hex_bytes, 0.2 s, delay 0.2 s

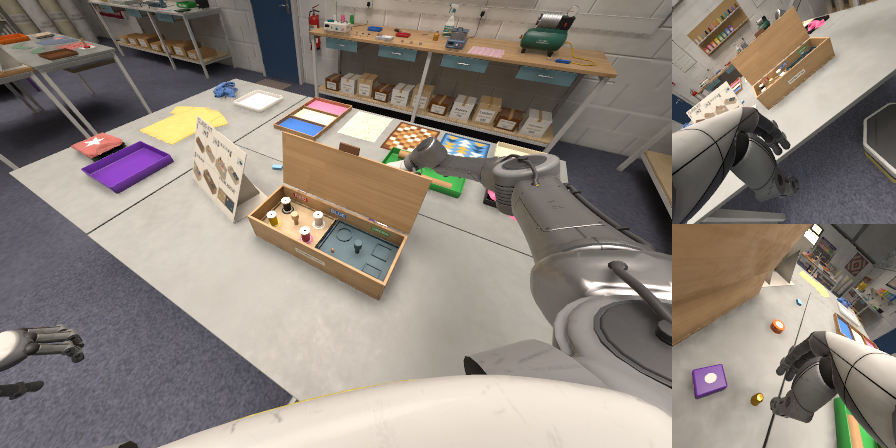R 208 621 691, 0 100 -1, -85 0 52, 33, tips 15 26 134, 26 76 136, 7 76 136, -11 43 71. L -520 492 54, 0 100 0, -55 0 -83, 42, tips 14 -21 134, 25 -80 135, 7 -80 135, -11 -81 131. Base. Head -12 50. Camera 724, 0 77 64, 100 0 0

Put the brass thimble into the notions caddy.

8087FC816800800800AD1800800800800800800800800800800800800800800800800800800974800800800800800800800800800800800800800800800800800
